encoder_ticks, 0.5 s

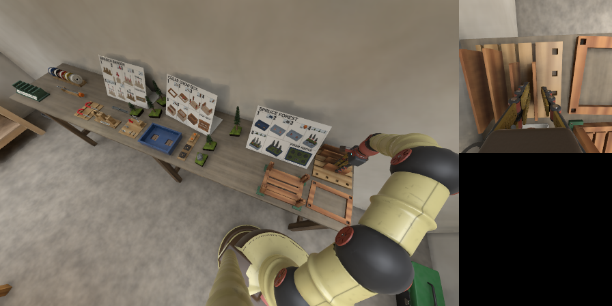R joints 4 40 25 69 0 46 69, 725 -50 78, 0 0 -100, -96 -28 0, 26. Torso joints 305. Base. Camera 32 232 928, 37 30 -88, 62 -78 0
2097,2498,2336,2831,2050,2572,2836,26,305,0,0,2048

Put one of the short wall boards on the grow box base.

2096,2498,2336,2831,2050,2572,2836,0,305,0,0,2048
